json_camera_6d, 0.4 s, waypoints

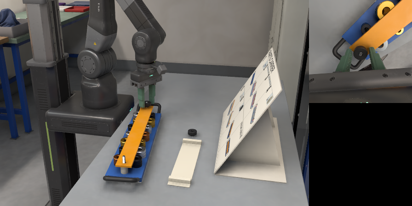R -28 -4 1337, 1 92 39, -72 28 -64, 38. Base. Camera 584, -1 -92 -38
{"arm": {"position": [-0.028, -0.004, 1.337], "rotation": [0.695, 0.276, -0.664, -0.719, 0.278, -0.636], "gripper": 0.038}, "base": [0.000, 0.000, 0.000]}

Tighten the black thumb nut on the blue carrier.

{"arm": {"position": [-0.028, -0.004, 1.337], "rotation": [0.693, 0.277, -0.666, -0.721, 0.278, -0.635], "gripper": 0.000}, "base": [0.000, 0.000, 0.000]}
